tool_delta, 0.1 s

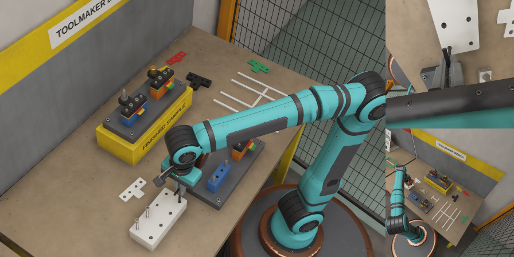R 40 1182 778, 2 100 3, -84 0 54, 6. Camera 1292, 5 76 65, 100 -7 0

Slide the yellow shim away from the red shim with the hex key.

R500500505500500500495
